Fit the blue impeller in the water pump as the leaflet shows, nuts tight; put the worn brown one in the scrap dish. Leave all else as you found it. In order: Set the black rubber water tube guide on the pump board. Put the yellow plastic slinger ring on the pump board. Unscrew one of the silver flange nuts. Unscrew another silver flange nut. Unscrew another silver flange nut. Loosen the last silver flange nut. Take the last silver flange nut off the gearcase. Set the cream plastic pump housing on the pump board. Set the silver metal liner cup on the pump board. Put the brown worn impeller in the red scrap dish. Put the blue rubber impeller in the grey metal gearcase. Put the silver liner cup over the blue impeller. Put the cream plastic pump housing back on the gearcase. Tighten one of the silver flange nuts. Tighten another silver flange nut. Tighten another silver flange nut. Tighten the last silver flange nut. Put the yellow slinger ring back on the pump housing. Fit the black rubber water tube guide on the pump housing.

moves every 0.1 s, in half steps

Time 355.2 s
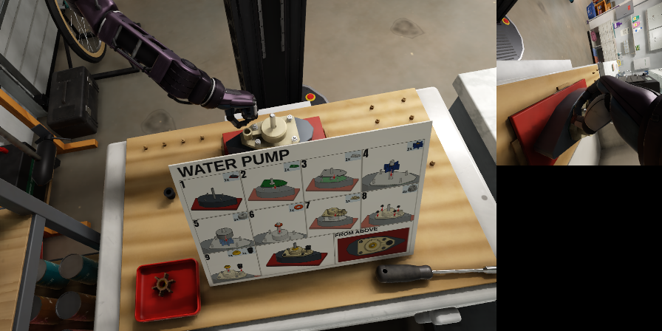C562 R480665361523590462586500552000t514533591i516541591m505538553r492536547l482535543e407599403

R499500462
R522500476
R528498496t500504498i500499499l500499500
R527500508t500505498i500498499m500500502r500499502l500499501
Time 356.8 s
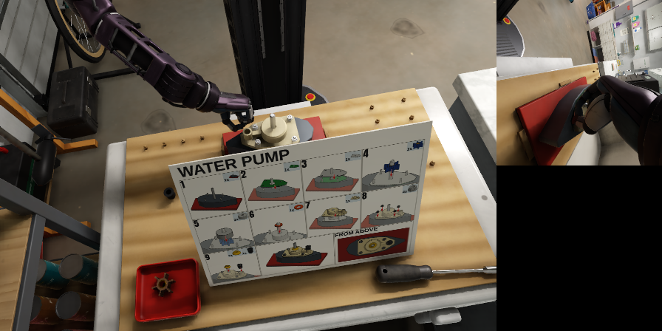C562 R479666359523590462586500552000t513533591i516541591m505537554r491536548l482534544e407600403

Rr500500501l500500501
Rm500500502
Rt502503498i501499499m500500502r500499502l500500502
hold
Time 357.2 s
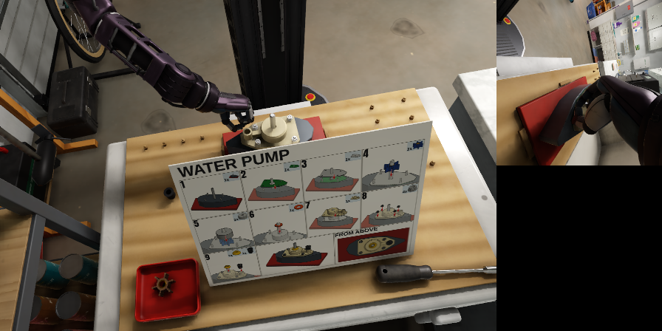C562 R479665359523590462586500552000t513533591i517542591m505537556r491535550l482534545e407600403

R504500498
R513500487
R522500480
R527500488l501499500
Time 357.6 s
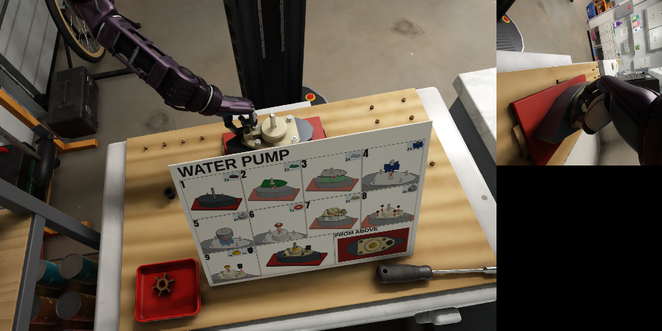C562 R481666357523590462586500552000t514533590i517541590m505537557r491535550l482534546e408600401

R526498502
R529500510t502505498i500498499
R531500511t502506497i500497498m500500498r500500498l500501499e507494487
R529502512l500501498e507492489
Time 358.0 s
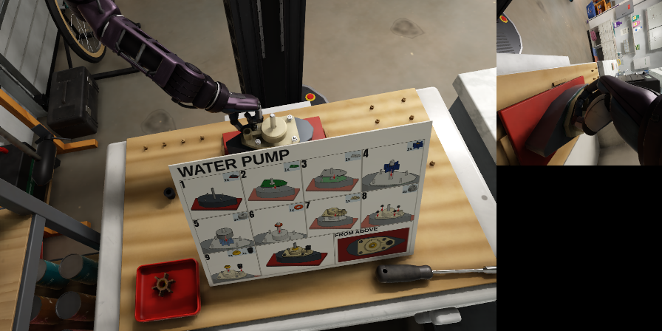C562 R484665359523590462586500551000t514531590i517539590m505537556r491535550l482534545e409599399

R529502514t502508498m500500498
R534502519i500499499m500500498r500501498l500501498
R530500521
R502502518i500497499
